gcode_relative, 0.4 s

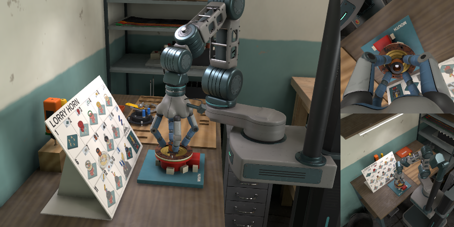R 359 157 102, 0 0 -100, 97 25 0, 48, tips 0 -33 157, 34 0 158, 0 34 157, -34 0 158. Base. Camera 260 1147 582, 11 -93 -36, -99 -12 2

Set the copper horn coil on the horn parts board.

G91 G1 X-0.3 Y-0.3 Z-0.7 A0.0 B0.0 C0.0 S41.0
M100 (thumb) 0.0 4.2 -0.1
M100 (index) -5.6 0.0 0.4
M100 (middle) 0.0 -4.4 -0.1
M100 (ring) 5.6 0.0 0.4
